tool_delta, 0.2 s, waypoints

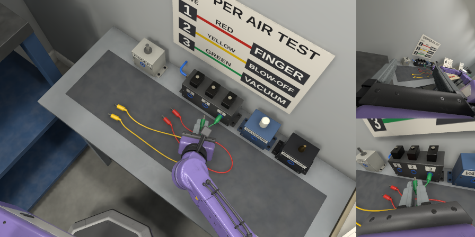R 68 931 358, 20 51 83, 97 0 -24, 13. L -633 644 420, 93 7 37, 37 -30 -88, 94. Camera 1010, 0 93 38, 100 0 0

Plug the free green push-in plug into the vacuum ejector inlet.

R479570470479496513487 L500500500500500500500
